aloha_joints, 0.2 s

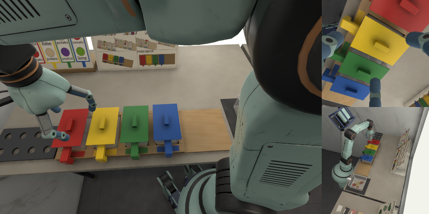R joints -47 3 93 -8 76 74, 308 296 202, 1 1 -100, 90 -43 1, 90, tips 0 -54 147, 45 26 147, -46 26 147. Torso joints 180. Base. Head -29 57. Camera 39 176 528, 47 -26 -84, -48 -88 0
[-0.812, 0.053, 1.619, -0.143, 1.330, 1.283, 0.63, 0.000, -0.054, 0.147, 0.045, 0.026, 0.147, -0.046, 0.026, 0.147, 0.180, 0.000, 0.000, 0.000, -0.501, 1.001]

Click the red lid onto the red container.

[-0.812, 0.043, 1.619, -0.138, 1.348, 1.281, 0.80, 0.000, -0.065, 0.147, 0.056, 0.032, 0.147, -0.056, 0.032, 0.147, 0.180, 0.000, 0.000, 0.000, -0.500, 1.000]
